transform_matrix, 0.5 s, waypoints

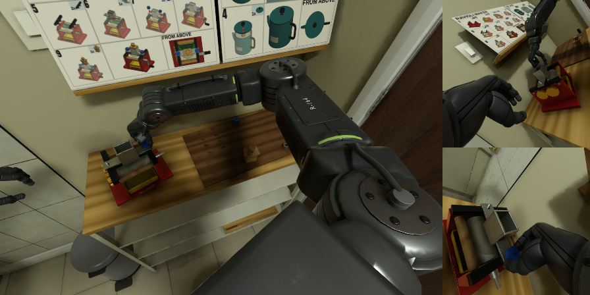R 590 -106 141, 1 -2 -100, 88 47 0, 18, tips 15 19 105, 12 61 105, 5 38 58, -9 35 52, -18 34 48. L 568 184 199, 23 -39 -89, -45 77 -46, 20, tips 12 -23 104, 18 -56 105, 3 -55 105, -10 -56 102, -23 -58 92. Base. Head -38 50. Camera 115 -47 605, 51 -40 -76, -62 -79 0
right matrix: -0.471 0.882 0.010 0.590 0.882 0.471 -0.023 -0.106 -0.025 -0.002 -1.000 0.141; gripper: 0.018; thumb: 0.015 0.019 0.105; index: 0.012 0.061 0.105; middle: 0.005 0.038 0.058; ring: -0.009 0.035 0.052; little: -0.018 0.034 0.048
left matrix: -0.861 -0.452 0.234 0.568 -0.509 0.767 -0.390 0.184 -0.003 -0.455 -0.890 0.199; gripper: 0.020; thumb: 0.012 -0.023 0.104; index: 0.018 -0.056 0.105; middle: 0.003 -0.055 0.105; ring: -0.010 -0.056 0.102; little: -0.023 -0.058 0.092
base: 0.000 0.000 0.000
head: -0.664 0.868

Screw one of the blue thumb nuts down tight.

right matrix: -0.471 0.882 0.010 0.590 0.882 0.471 -0.023 -0.106 -0.025 -0.002 -1.000 0.140; gripper: 0.004; thumb: 0.000 0.029 0.104; index: 0.027 0.050 0.105; middle: 0.005 0.038 0.057
left matrix: -0.861 -0.452 0.234 0.568 -0.509 0.767 -0.390 0.184 -0.003 -0.454 -0.891 0.199; ring: -0.010 -0.057 0.102; little: -0.023 -0.059 0.092
head: -0.662 0.867
